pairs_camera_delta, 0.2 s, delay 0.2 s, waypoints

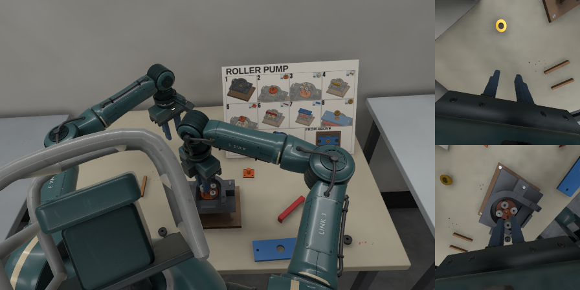R -37 107 882, 8 71 70, 66 49 -57, 15. L -142 -41 1059, 8 71 70, -71 53 -46, 32. Base. Camera 814, -7 -71 -70

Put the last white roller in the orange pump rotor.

R: position x=+1 y=+5 z=+5 rotation rx=+0.1 ry=+0.1 rz=+0.1 grip=-15 | L: position x=+1 y=+0 z=+0 rotation rx=+0.4 ry=+0.1 rz=+0.3 | base forward=+0 left=+0 turn_left=+0.0
